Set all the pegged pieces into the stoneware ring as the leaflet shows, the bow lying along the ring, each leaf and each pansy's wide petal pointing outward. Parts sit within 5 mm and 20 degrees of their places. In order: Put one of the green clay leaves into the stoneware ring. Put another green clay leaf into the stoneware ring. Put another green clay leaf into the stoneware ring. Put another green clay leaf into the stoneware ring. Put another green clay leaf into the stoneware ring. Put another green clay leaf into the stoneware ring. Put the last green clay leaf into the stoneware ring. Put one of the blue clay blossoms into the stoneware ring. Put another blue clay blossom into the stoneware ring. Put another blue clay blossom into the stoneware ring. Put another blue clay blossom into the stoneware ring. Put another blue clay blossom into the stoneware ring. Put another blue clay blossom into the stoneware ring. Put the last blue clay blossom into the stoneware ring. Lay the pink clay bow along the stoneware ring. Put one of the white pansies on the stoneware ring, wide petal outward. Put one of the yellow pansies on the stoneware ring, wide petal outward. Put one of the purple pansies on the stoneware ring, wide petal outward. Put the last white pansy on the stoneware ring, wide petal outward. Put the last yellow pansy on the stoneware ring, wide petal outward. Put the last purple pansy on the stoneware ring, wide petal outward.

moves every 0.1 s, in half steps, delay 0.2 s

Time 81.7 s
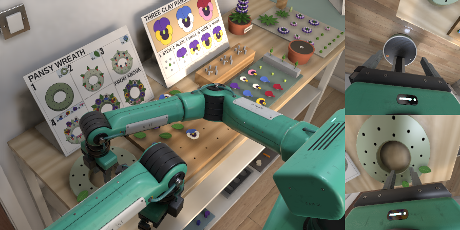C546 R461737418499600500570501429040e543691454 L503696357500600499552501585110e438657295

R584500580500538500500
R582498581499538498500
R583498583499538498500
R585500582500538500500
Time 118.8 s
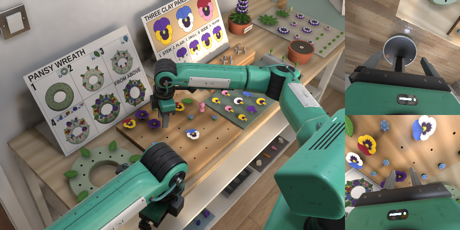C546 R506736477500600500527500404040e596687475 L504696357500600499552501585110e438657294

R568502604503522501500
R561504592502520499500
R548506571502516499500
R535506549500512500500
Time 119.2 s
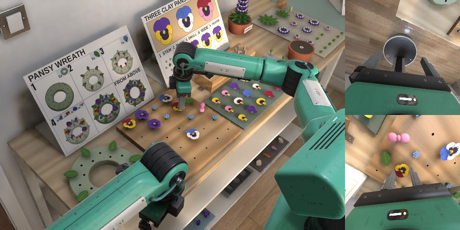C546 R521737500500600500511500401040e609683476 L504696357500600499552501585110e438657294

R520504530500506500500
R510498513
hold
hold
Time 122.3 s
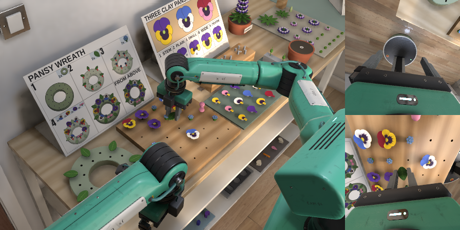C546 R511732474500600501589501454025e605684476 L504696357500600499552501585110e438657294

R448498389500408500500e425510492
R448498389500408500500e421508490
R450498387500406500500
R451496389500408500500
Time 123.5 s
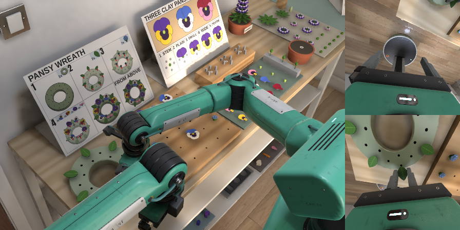C546 R484737416501600500534500594025e562690466 L503696357500600499552501585110e438657295

R502502499498500501500
hold
R502498499500500500500
hold
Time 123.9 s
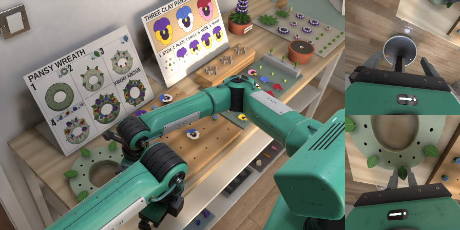C546 R484740416500600500533500594025e562691466 L504696357500600499552501585110e438657295

R499500498
R498502501
R498506501
R500508500
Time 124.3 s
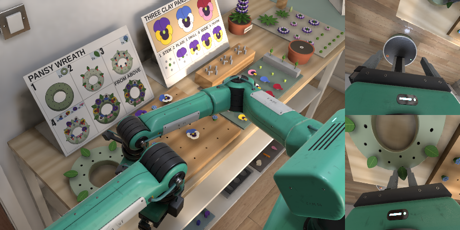C546 R484740416500600500533500594025e562691465 L504696357500600499552501585110e438657295

R502510499
R502510499
R502512499
R501510497
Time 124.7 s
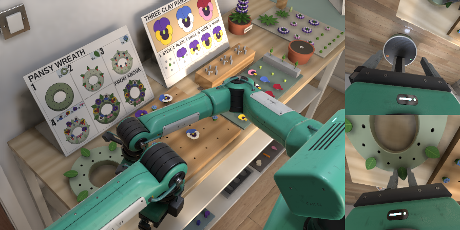C546 R484742416500600500533500594025e562692465 L504696357500600499552501585110e438657295

R501510497
R501508497
R502508499
hold
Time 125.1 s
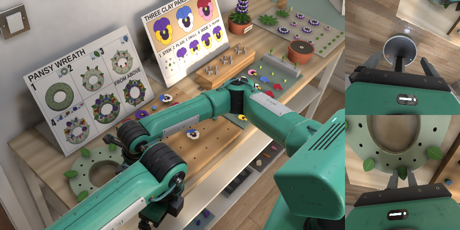C546 R484745416500600500533500594025e562693465 L504696357500600499552501585110e438657295

hold
hold
R502498499
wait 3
R501498497500500500515
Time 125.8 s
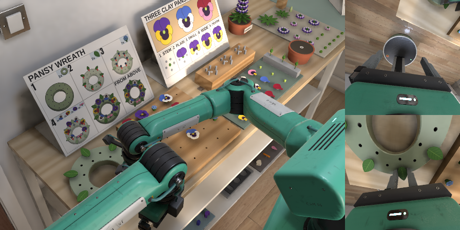C546 R484745416500600500533500594025e562693465 L503696357500600499552501585110e438657295

R501498497500500500512
hold
hold
R502496499
R502482499
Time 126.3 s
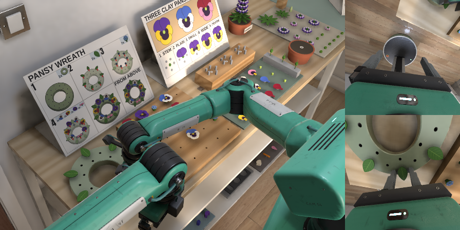C546 R484745416500600500533500594037e562694465 L503696357500600499552501585110e438657295

R503466501
R515460505500502500500
R533466512500504500495
R560478522500506500500
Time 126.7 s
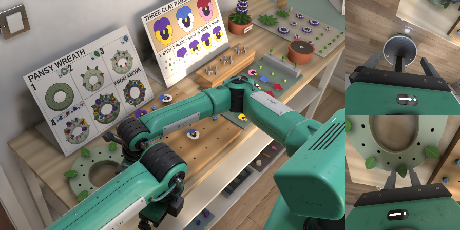C546 R484741417500600500533500594037e562692465 L503696357500600499552501585110e438657295

R584488533500508500500
R602496541500510500500
R610502543500510500500
R601506539500508500500
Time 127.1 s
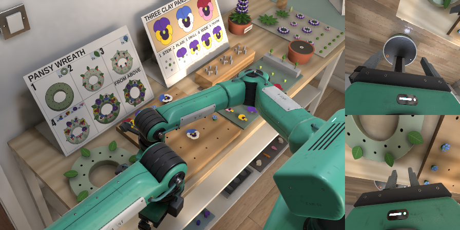C546 R498737422499600500538500593032e573689470 L503696357500600499552501585110e438657295

R585508532499508498500
R560506522501506497500
R538506512501504497500
R518502506
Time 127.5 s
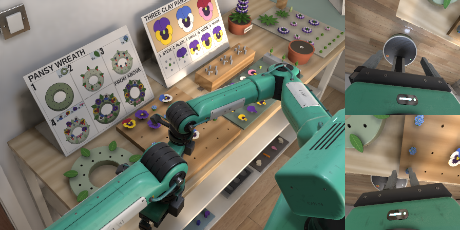C546 R517738430499600500543500590032e596686475 L504696357500600499552501585110e438657294

R507500500
hold
hold
R497508499
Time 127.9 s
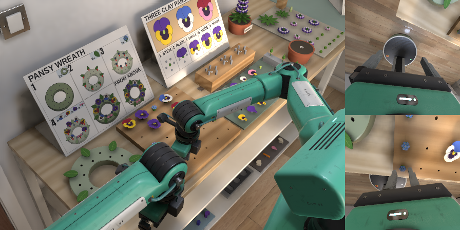C546 R521739432500600500544500590032e602685476 L504696357500600499552501585110e438657294

R497518502
R498526501
R500526500
R501520497
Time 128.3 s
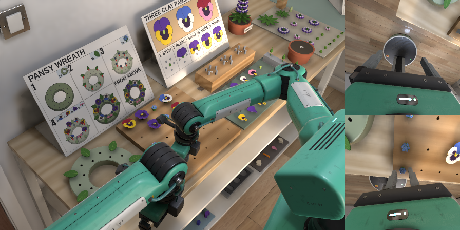C546 R520742432500600500544500590032e602686475 L504696357500600499552501585110e438657295

R501512497501500502468
R501506497
hold
hold
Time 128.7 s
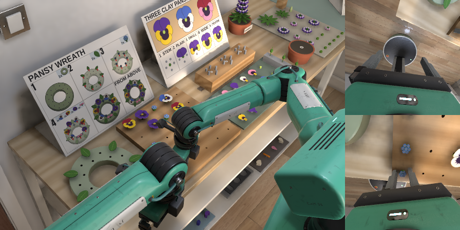C546 R520746432500600500544500590020e602688475 L504696357500600499552501585110e438657295

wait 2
R499486498
R499474498
R501460497
R501452497
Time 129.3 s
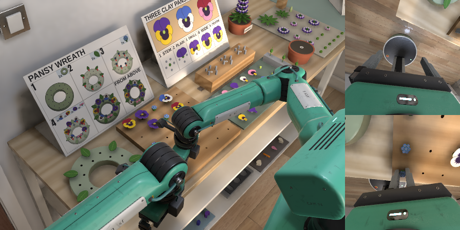C546 R520744432500600500544500590018e602687475 L504696357500600499552501585110e438657294

R489450493500502500500
R471458487500504500500
R449470477500506500500
R427482469500508500500
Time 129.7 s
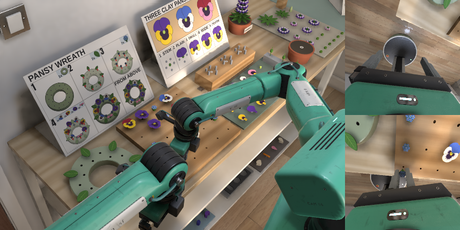C546 R519735432500600500545500589018e601685476 L504696357500600499552501585110e438657294

R410490464500512500500
R400496458500514500500
R396498456500514500500
R393498455501512502500
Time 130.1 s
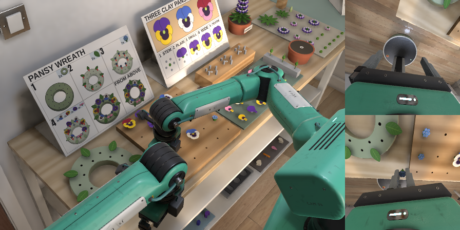C546 R502732426500600500552500586018e584687474 L503696357500600499552501585110e438657294

R393498455501512502500
R397496457501514502500
R409500462501512502500
R422506468501510502500
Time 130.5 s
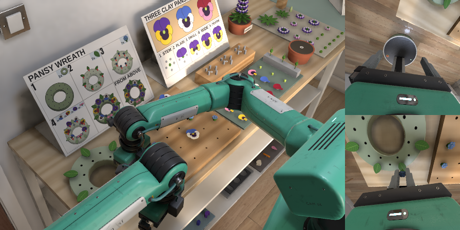C546 R480732417501600500559500580018e560689466 L503696357500600499552501585110e438657295

R444516478501506502500
R464526487501504502500
R484528493
R493522497499502503500
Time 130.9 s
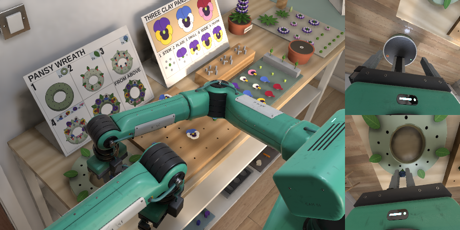C546 R465735411501600500564499577018e545689457 L503696357500600499552501585110e438657295

R499512498
hold
hold
hold
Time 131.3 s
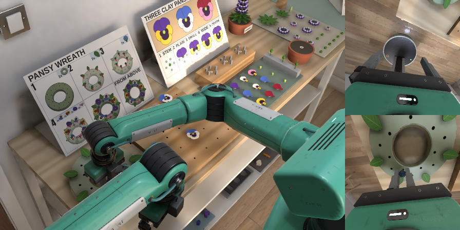C546 R463739410500600500565500576018e544692455 L504696357500600499552501585110e438657295

hold
hold
R503498501
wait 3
R503500498
R507502496
R508504493
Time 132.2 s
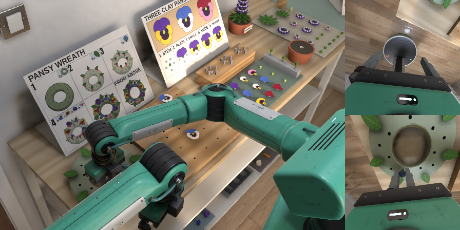C546 R463739410500600500565500576018e544692455 L503696357500600499552501585110e438657295

R508506493
R504508495
R503510498
R502510499
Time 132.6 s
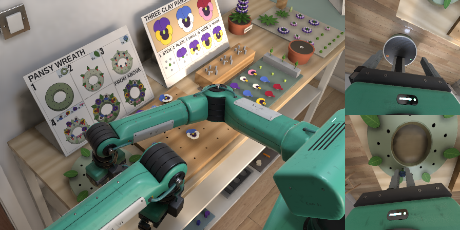C546 R464740409500600500565500576018e545692455 L503696357500600499552501585110e438657295

R502510499
R500510500
R500510500
R502508499
